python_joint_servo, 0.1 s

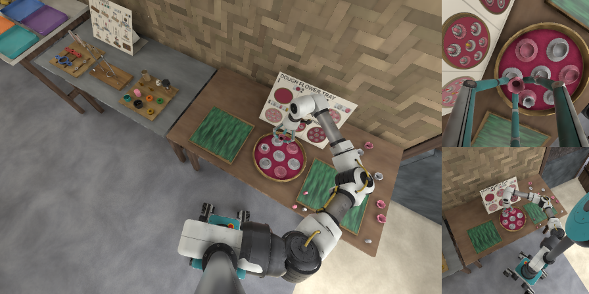R joints 68 43 -63 79 -109 97 53, 597 -232 87, -1 0 -100, -93 38 1, 34, tips 0 -23 199, 21 13 200, -20 11 199. Torso joints 375. Base. Camera 57 3 1076, 38 8 -92, 20 -98 0
arm.servo_j([1.181, 0.743, -1.107, 1.375, -1.906, 1.684, 0.933])
arm.gripper.move(0.034)
arm.move_thumb(0.000, -0.023, 0.199)
arm.move_index(0.021, 0.013, 0.200)
arm.move_middle(-0.020, 0.011, 0.199)
torso.move(0.375)
base.move(0.000, 0.000, 0.000)

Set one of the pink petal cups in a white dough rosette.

arm.servo_j([1.173, 0.717, -1.114, 1.347, -1.924, 1.659, 0.931])
arm.gripper.move(0.019)
arm.move_thumb(0.000, -0.013, 0.197)
arm.move_index(0.005, 0.005, 0.195)
arm.move_middle(-0.004, 0.004, 0.194)
